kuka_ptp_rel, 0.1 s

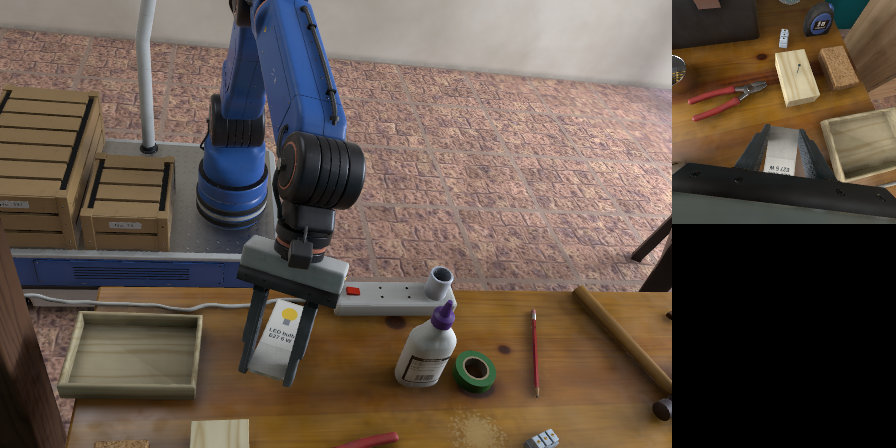R joints 85 29 68 -14 60 -149, 296 -987 55, -17 -42 -89, -93 36 1, 49. Camera 220 -1416 726, 20 71 -67, 98 -13 16

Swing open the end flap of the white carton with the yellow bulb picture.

PTP_REL {A1 -0.53, A2 -1.27, A3 2.85, A4 -3.57, A5 -4.19, A6 3.18}
GRIP(47.2)
